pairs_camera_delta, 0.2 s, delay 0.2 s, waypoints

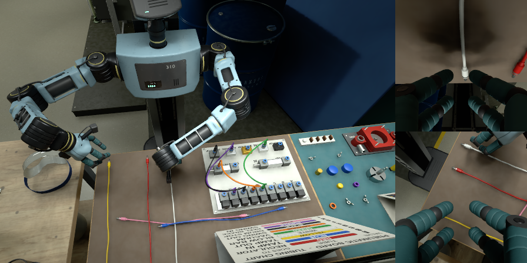R -333 78 799, 33 33 88, 56 69 -47, 18, tips 18 -17 131, 19 18 131, -19 17 131, -19 -17 131. L -119 109 972, -7 9 99, -99 7 -7, 17, tips 18 17 131, 19 -17 131, -19 -17 131, -19 17 131. Base. Camera 1786, 3 -57 -82

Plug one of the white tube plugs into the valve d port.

R: position x=+0 y=+0 z=+0 rotation rx=+0.0 ry=+0.2 rz=+0.9 grip=-1 thumb thumb_x=+0 thumb_y=-1 thumb_z=+0 index index_x=+0 index_y=+0 index_z=+0 middle middle_x=+0 middle_y=+1 middle_z=+0 ring ring_x=+0 ring_y=+0 ring_z=+0 | L: position x=-6 y=+2 z=+24 rotation rx=-0.7 ry=-0.2 rz=+0.2 grip=-8 thumb thumb_x=+0 thumb_y=-4 thumb_z=+0 index index_x=+0 index_y=+4 index_z=+0 middle middle_x=+0 middle_y=+4 middle_z=+0 ring ring_x=+0 ring_y=-4 ring_z=+0 | base forward=+0 left=-1 turn_left=+0.0
